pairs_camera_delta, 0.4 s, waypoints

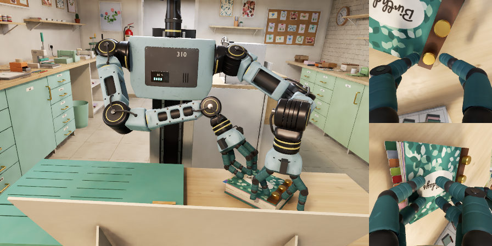R 189 144 764, 48 87 -10, 63 -43 -64, 14, tips 19 -15 131, 19 15 131, -19 15 131, -19 -15 131. L 237 189 648, -4 94 33, 94 15 -32, 27, tips 19 20 131, 19 -24 132, -19 -56 131, -19 56 131. Base. Camera 441, 4 -94 -33

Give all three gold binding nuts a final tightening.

R: position x=-1 y=+11 z=+2 rotation rx=+0.1 ry=+0.0 rz=+0.5 grip=+15 thumb thumb_x=+0 thumb_y=-15 thumb_z=+4 index index_x=+0 index_y=+0 index_z=+0 middle middle_x=+0 middle_y=-1 middle_z=+0 ring ring_x=+0 ring_y=-16 ring_z=+4 | L: position x=-1 y=+2 z=-2 rotation rx=+0.1 ry=+0.1 rz=+0.1 grip=+1 thumb thumb_x=+0 thumb_y=+1 thumb_z=-1 index index_x=+0 index_y=+0 index_z=+0 middle middle_x=+0 middle_y=+0 middle_z=+0 ring ring_x=+0 ring_y=+0 ring_z=+0 | base forward=+0 left=+0 turn_left=+0.0
